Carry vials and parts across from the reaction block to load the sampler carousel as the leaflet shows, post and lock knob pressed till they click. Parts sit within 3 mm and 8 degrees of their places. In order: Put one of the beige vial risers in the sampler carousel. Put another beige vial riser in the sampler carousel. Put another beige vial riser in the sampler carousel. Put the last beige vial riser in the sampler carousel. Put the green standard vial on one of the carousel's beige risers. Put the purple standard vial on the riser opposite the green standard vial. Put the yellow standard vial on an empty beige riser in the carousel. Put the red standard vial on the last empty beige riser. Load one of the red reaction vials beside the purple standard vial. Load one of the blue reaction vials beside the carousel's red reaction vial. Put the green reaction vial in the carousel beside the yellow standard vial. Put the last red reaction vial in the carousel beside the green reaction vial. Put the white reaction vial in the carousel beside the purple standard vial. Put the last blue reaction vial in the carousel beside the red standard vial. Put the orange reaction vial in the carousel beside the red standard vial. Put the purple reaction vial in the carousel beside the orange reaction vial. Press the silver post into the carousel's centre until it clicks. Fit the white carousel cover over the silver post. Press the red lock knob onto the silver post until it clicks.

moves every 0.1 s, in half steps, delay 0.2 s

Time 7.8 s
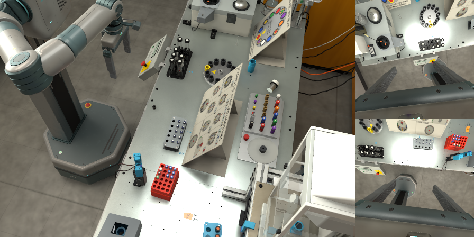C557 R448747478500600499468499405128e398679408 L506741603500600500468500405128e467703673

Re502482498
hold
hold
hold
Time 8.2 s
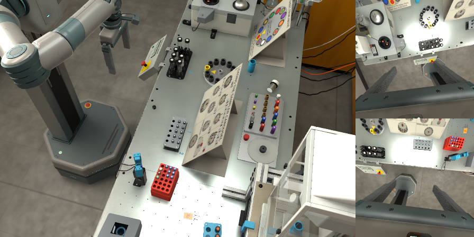C557 R448742478500600499468499405128e399673408 L506736603500600500468500405128e466697673

B502500496
B507499488
B514497476
B521495464
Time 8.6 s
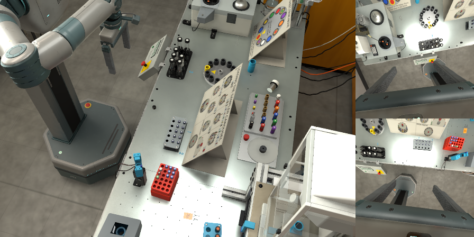C557 R448741478500600499468499405128e398673408 L506736603500600500468500405128e467697673

B528493453
L501498490 B533492444
B538490435
R494498499 B541489428
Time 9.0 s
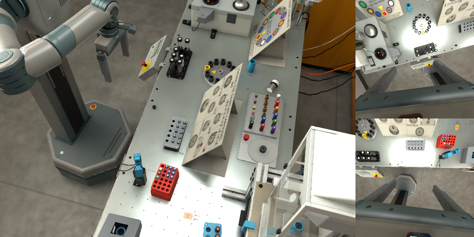C557 R446741467500600499460499408128e391673399 L514735588500600499461499408128e485697656

B544488423
B545487420
B547487418
B547487418
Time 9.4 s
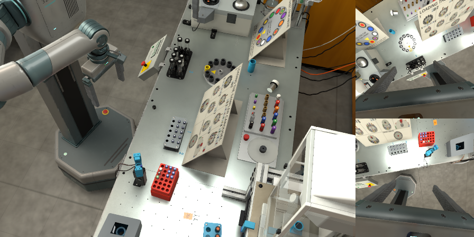C557 R440741435499600499441499419128e372673383 L533736538500600500442500419128e515696616

B545488420
B543488425
B540489430
B536491437
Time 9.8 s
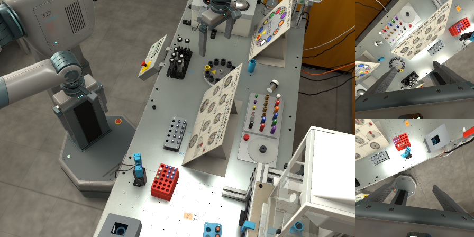C557 R427741408499600499426499433128e346673370 L539736489500600500426500433128e540696562

B531492446
B525494456
B519495466
B512498478
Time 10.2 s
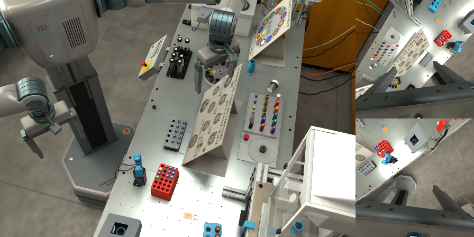C557 R408742383499600500413499450128e325673364 L534735438500600500414500450128e551696518

B506499490
hold
hold
hold
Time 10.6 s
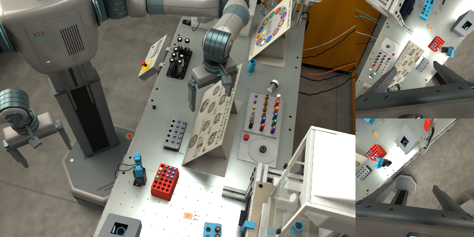C557 R400742376499600500410499457128e316673362 L530735422500600501410500456128e552696500

hold
hold
hold
hold
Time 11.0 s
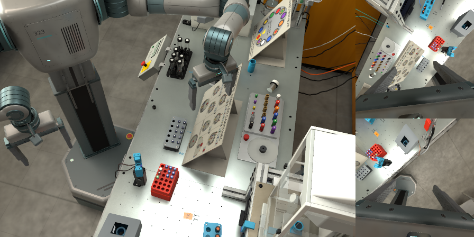C557 R400741377499600500410499457128e316673362 L531735423500600500410500456128e552696500

hold
hold
hold
hold
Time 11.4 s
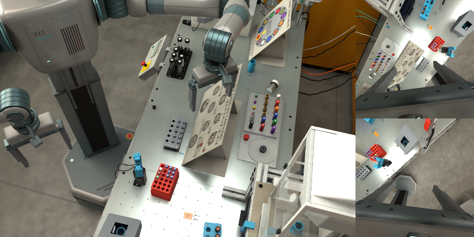C557 R400741376499600500410499457128e316673362 L531735423500600500410500456128e552696500

hold
L508498513500490500460e501490510
L521498527500478500460e504486533
L538496544500464500460e505486551
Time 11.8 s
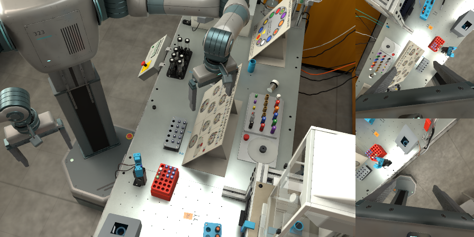C557 R400741376499600500410499457128e316673362 L531735423500600500410500456128e552696500

L549498555500456500460e504490557
L554498560500450500460
L556500560500448500471
L556498560500446500500
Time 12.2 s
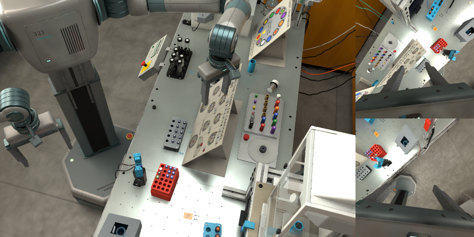C557 R400741376499600500410499457128e316673362 L535735427500600500418500443058e553694507

L556498562500446500500
L556496562500448498500
L556496560500448498500
L561498559500448498500
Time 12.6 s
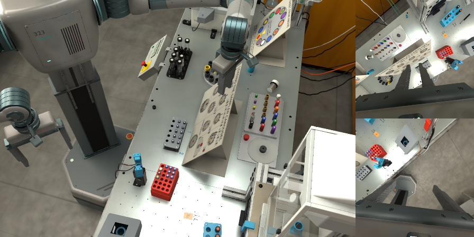C557 R400741376499600500410499457128e316673362 L544736436499600500437500423029e553695517

L563498557500446500500
L561498557500446500500
L559496558500446500500
L557496558500448498500
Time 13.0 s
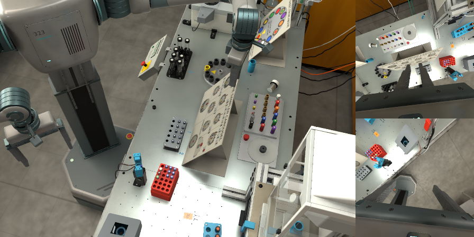C557 R400741377499600500410499457128e316673362 L554736445500600500461500408029e553696526

L557496558500448498500
L557496558500448498500
L557496558500446500500
L558498560500446500500
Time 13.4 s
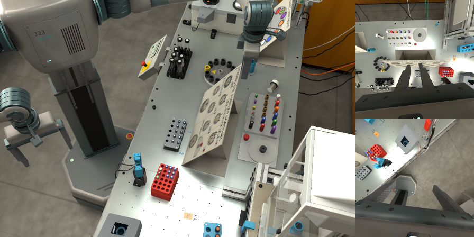C557 R400741376499600500410499457128e316673362 L564735454500600500488500401029e552697534

L557502558500446500500
L558504560500448498500
L558508560500448498500
L560514563500448498500
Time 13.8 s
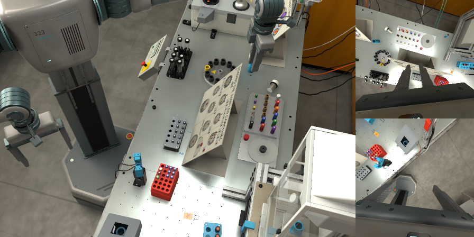C557 R400741376499600500410499457128e316673362 L573735462499600500517500401029e551697540

L558520562500448500500
L556528562500448500500
L556536562500446498500
L554544560502446498500
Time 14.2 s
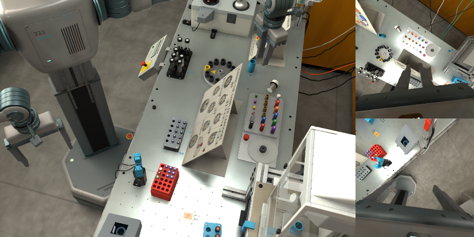C557 R400741376499600500410499457128e316673362 L583738471500600500543500410029e549698545

L554550560502446498500
L556562560500448498500
L556576562500448498500
L558594560500450498500
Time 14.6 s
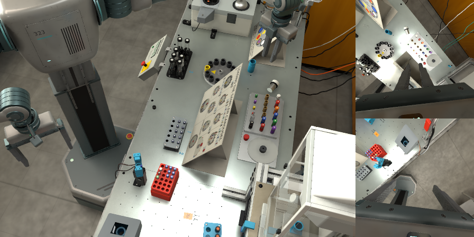C557 R400741377499600500410499457128e316673362 L592744480500600500567500426029e548699550

L557612558500450500500
L551628553500456500500
L544636548500460498500
L535640539500466498500
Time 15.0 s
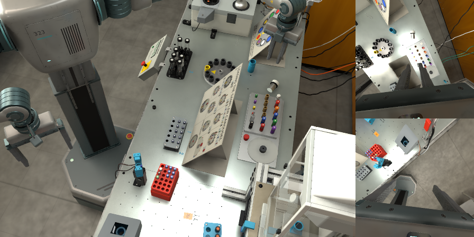C557 R400741377499600500410499457128e316673362 L601758489499600500584501446029e547700554

L528640530498472498500
L521644521498478498500
L516648516498484498500
L509650511500488498500
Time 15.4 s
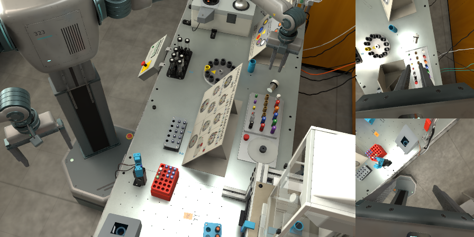C557 R400741376499600500410499457128e316673362 L607777495499600501593501462029e547703554

L505646507500492498500e515532452
L502628502
L502604500
L500574502498498498500
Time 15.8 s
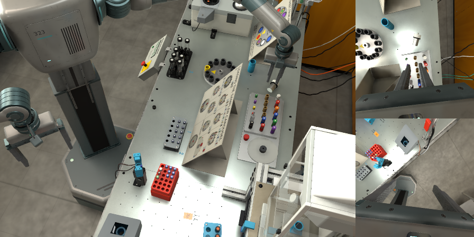C557 R400741376499600500410499457128e316673362 L610803497499600500596501471029e548707549

L499548504
L499524504
L498510502
L498502502
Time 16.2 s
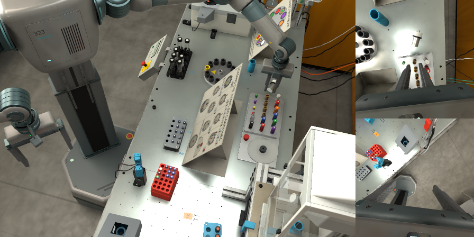C557 R400741376499600500410499457128e316673362 L611817498499600500596501473029e550711544

hold
hold
hold
hold
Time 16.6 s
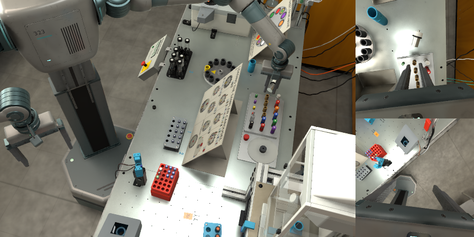C557 R400741376499600500410499457128e316673362 L611819498500600500596500473029e550712543

hold
L494494501
L494492501
hold
L496494501
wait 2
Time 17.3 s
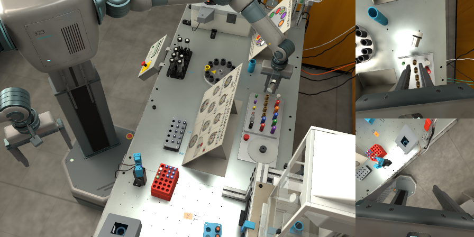C557 R400741376499600500410499457128e316673362 L611818498500600500596500473029e550711543

L497516504
L497536506
L499554506
L501560506
L501552504
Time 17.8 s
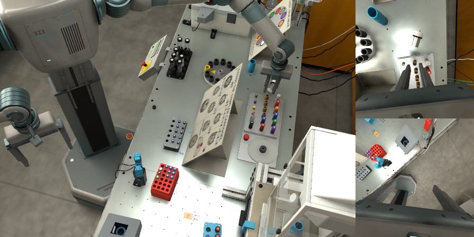C557 R400741376499600500410499457128e316673362 L611820498500600500596500473029e550712543

L499538504
L498520502
hold
hold
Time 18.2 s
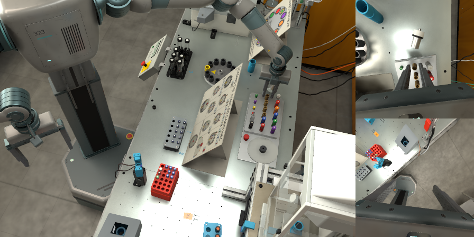C557 R401741376499600500410499457128e316673362 L611829499499600500596500473029e550716539

L498498502500500498471
hold
hold
L498498502500500500500
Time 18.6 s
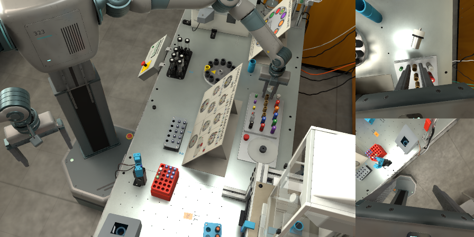C557 R400741377499600500410499457128e316673362 L611830499500600500596500473026e550717538

L498496502
L498482502
L497464504
L498438502
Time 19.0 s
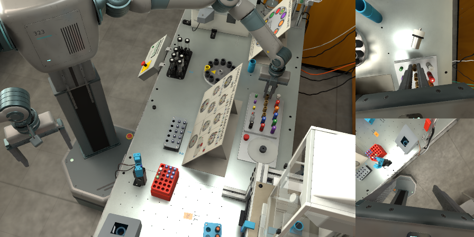C557 R400741376499600500410499457128e316673362 L611830499500600500596500473015e550717538

L494416501
L485392508
L472378516
L443390533
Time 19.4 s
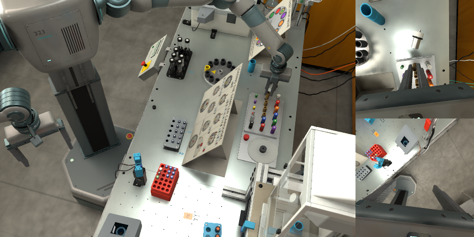C557 R401741376499600500410499457128e316673362 L611824499500600500596500473015e550714542

L415414549
L391442560
L376462566e449456610
L369478569e444460603
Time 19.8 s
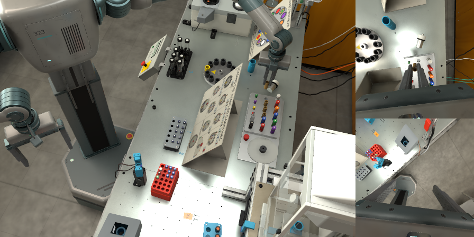C557 R400741376499600500410499457128e316673362 L607809501501600500596499473015e546705555

L365488572e438462601
L365496572e437464592
L363500572
L363506572
